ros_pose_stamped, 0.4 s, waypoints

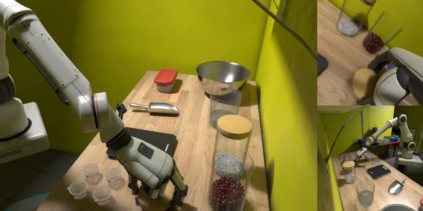R 399 -561 33, 0 0 -100, 71 -71 0, 91, tips 21 13 177, 34 125 178, 9 125 178, -14 61 80, -31 59 72. Camera 166 -1002 608, 42 75 -51, 87 -49 -1
pose: {position: {x: 0.3988, y: -0.5612, z: 0.0332}, orientation: {x: -0.924, y: -0.383, z: -0.001, w: 0.001}}
gripper: {position: 0.0909}
thumb: {thumb_x: 0.0207, thumb_y: 0.0126, thumb_z: 0.1770}
index: {index_x: 0.0339, index_y: 0.1251, index_z: 0.1784}
middle: {middle_x: 0.0086, middle_y: 0.1246, middle_z: 0.1780}
ring: {ring_x: -0.0140, ring_y: 0.0609, ring_z: 0.0796}
little: {little_x: -0.0310, little_y: 0.0595, little_z: 0.0722}

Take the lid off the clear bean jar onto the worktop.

pose: {position: {x: 0.3988, y: -0.5612, z: 0.0292}, orientation: {x: -0.924, y: -0.383, z: 0.000, w: -0.001}}
gripper: {position: 0.0772}
thumb: {thumb_x: 0.0230, thumb_y: 0.0483, thumb_z: 0.1721}
index: {index_x: 0.0318, index_y: 0.1067, index_z: 0.1775}
middle: {middle_x: 0.0086, middle_y: 0.1074, middle_z: 0.1759}
ring: {ring_x: -0.0142, ring_y: 0.0612, ring_z: 0.0795}
little: {little_x: -0.0304, little_y: 0.0594, little_z: 0.0721}
